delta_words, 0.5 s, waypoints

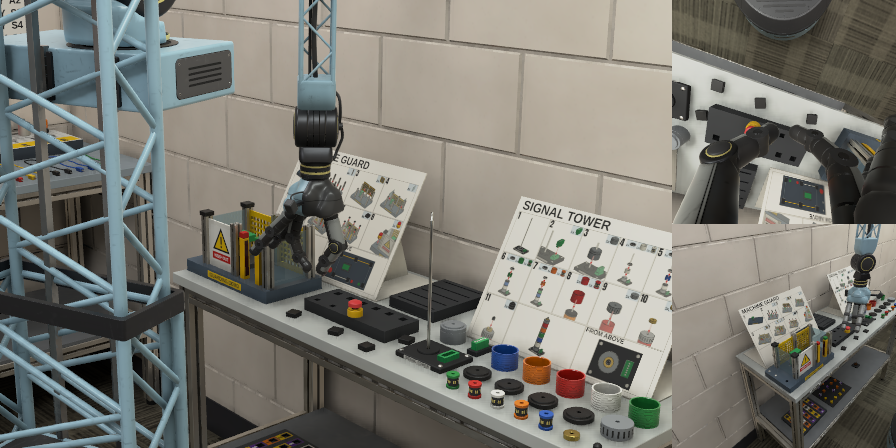R -42 664 2034, -1 100 0, -84 -1 54, 12, tips 0 -19 175, 30 125 157, 0 17 178, -30 124 158. Camera 802, 0 28 96, 100 0 0

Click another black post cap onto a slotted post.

R right 42 down 73 near 34 ccw 1 open 1t500500500i500500501m500500500r500501500
